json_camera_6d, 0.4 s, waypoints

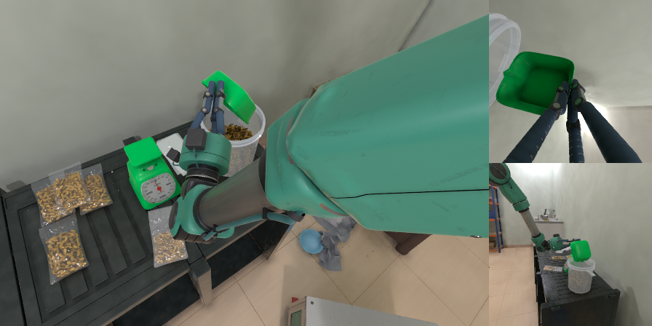R -63 -171 566, 9 -93 36, -93 -20 -29, 8. Camera 1299, 10 -58 -81
{"arm": {"position": [-0.063, -0.171, 0.566], "rotation": [-0.347, 0.305, 0.887, -0.933, -0.204, -0.295], "gripper": 0.008}}

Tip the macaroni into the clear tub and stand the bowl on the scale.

{"arm": {"position": [-0.056, -0.187, 0.561], "rotation": [-0.522, 0.402, 0.752, -0.846, -0.356, -0.396], "gripper": 0.000}}
